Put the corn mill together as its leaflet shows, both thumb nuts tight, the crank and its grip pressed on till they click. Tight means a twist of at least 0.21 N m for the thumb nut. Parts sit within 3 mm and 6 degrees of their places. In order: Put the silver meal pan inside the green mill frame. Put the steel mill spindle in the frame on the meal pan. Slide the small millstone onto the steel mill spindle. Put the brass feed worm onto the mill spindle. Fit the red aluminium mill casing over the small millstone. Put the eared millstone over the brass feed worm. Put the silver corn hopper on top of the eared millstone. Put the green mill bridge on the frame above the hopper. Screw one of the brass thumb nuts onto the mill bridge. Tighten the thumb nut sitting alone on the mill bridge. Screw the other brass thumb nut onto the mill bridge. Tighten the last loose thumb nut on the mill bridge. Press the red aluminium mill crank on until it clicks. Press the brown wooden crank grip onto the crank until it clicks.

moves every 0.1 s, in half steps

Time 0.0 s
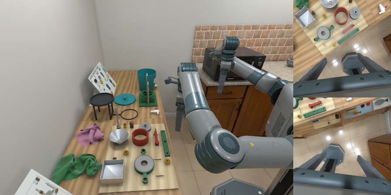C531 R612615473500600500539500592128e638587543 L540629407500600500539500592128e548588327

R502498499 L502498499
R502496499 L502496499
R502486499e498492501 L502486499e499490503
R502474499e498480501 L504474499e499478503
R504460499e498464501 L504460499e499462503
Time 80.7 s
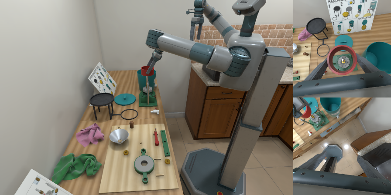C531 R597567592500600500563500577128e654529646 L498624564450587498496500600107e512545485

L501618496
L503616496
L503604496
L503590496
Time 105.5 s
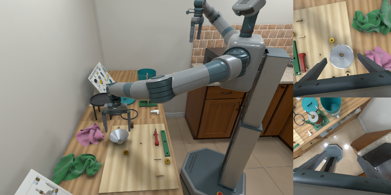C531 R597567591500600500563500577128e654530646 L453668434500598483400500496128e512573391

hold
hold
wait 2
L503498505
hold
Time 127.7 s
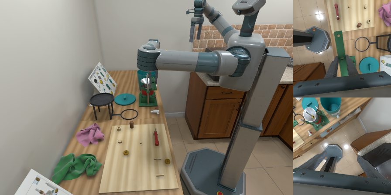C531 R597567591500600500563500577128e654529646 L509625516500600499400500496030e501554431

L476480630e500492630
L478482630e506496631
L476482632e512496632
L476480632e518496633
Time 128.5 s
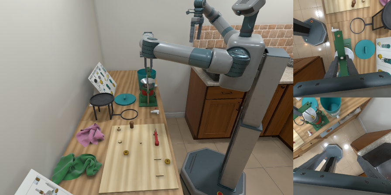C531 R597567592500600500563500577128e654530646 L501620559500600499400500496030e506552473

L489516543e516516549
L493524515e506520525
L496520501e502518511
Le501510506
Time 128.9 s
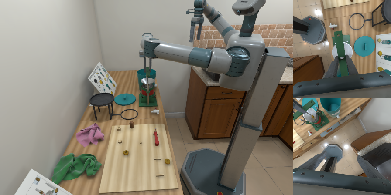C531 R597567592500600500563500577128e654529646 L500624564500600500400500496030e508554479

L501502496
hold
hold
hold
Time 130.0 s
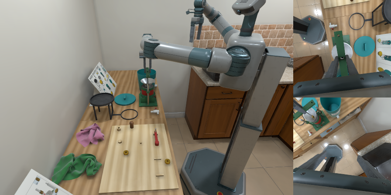C531 R597567592500600500563500577128e654529646 L500625564500600500400500496030e508555478

hold
hold
L500496498
L500500500
L500504500500502500500
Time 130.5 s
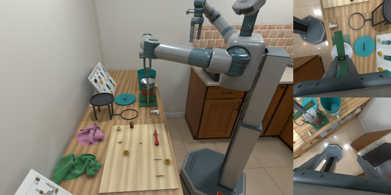C531 R597567592500600500563500577128e654529646 L499625564500600500400500496030e508555478

L500506500
L500506498
L500506498
L501506496
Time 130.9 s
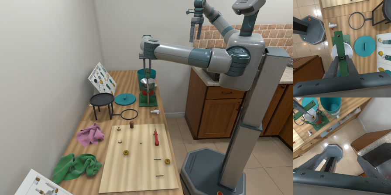C531 R597567592500600500563500577128e654529646 L499627564500600500400500497030e508556479

L503506496
L503506496
L503506496
L500508498
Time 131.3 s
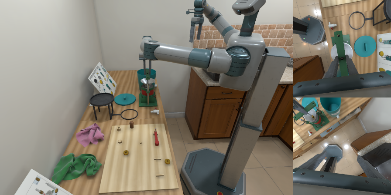C531 R597567592500600500563500577128e654529646 L499629564500600500400500497030e508557479

L500508498
L502508498
L502508498
L503508496
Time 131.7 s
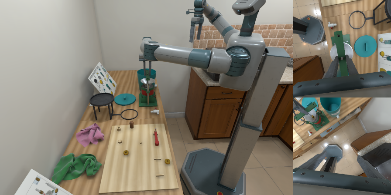C531 R597567592500600500563500577128e654529646 L499631565500600500400500497030e508558479

L501508496
L501506496
hold
hold
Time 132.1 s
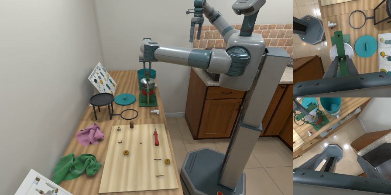C531 R597567592500600500563500577128e654529646 L499632565500600500400500497030e508559479

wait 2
L503498494
L503504494500498500500
L503508494
L503510496
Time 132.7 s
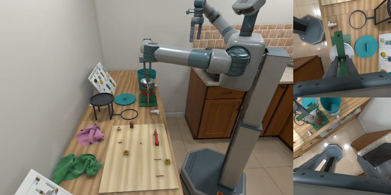C531 R597567592500600500563500577128e654529646 L499634564500600500400500496030e508560479

L503508496
L503508496
L503508496
L501508496
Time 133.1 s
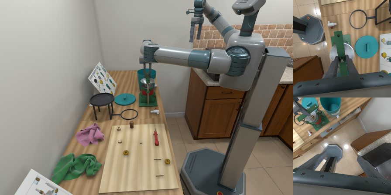C531 R597567592500600500563500577128e654529646 L499636564500600499400500496030e508561479

L501508496
L501508496
L501508496
L501508496
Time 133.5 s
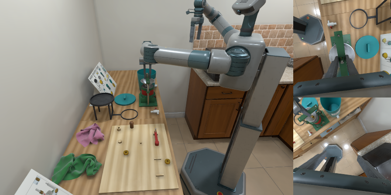C531 R597567592500600500563500577128e654529646 L499638564500600499400500496030e507562479

L503508496
L502508498
L502506498
hold
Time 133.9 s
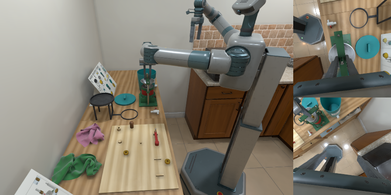C531 R597567592500600500563500577128e654529646 L499639564500600500400500496030e507563479

hold
L501496496
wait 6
L503496494
hold
L503496492
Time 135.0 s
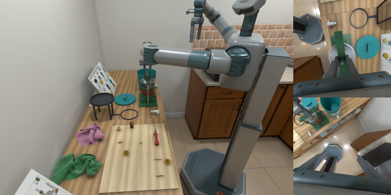C531 R597567592500600500563500577128e654529646 L499639564500600500400500496030e507563479

L501496492
L502496490
L500498488500500500516
hold
L502498498
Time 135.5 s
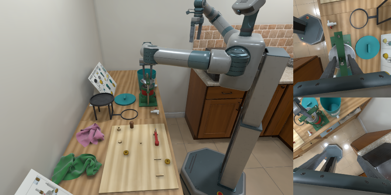C531 R597567592500600500563500577128e654529646 L499639563500600500400500496046e507563478

L502498502
hold
hold
hold
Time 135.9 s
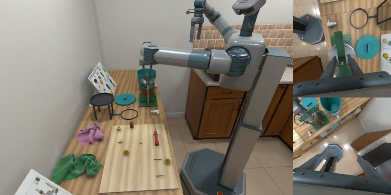C531 R597567592500600500563500577128e654529646 L499639564500600500400500496046e507563479

hold
L501480494
L502462490
L507448469
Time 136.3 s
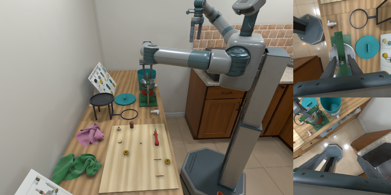C531 R597567592500600500563500577128e654529646 L499637564500600500400500496046e507562479

L512446439500498500504
L517452401500496500500
L521460376500494500500
L524472360500494498500
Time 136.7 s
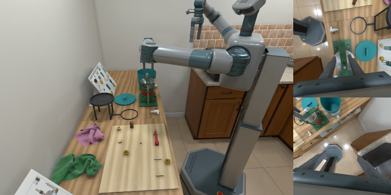C531 R597567592500600500563500577128e654529646 L501629551499600500400499494050e503557465

L524482356500494498500
L524490356500494498500
L525494354498494498500
L525496352498494498500
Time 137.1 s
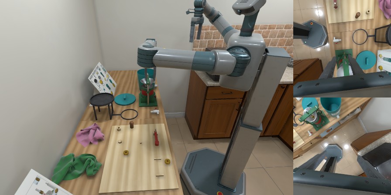C531 R597567591500600500563500577128e655529646 L505627528499600501400499491050e500556443

L525498350498494498500e509498362
L526500348498494498500e517498361
L525504350498494498500
L525506354498494498500
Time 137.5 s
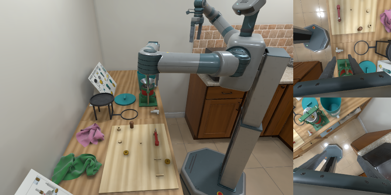C531 R597567591500600500563500577128e655530646 L508627505499600501401499487050e503556419

L526510356498494500500
L526516356498494500500
L526522356498494500500
L526530358498494498500e565518365
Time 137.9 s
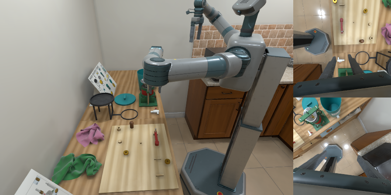C531 R597567591500600500563500577128e654530646 L512630481499600501401499484050e510559396

L526536360498494498500
L523544364498494498500
L523550366498494500500
L522558368498494500500
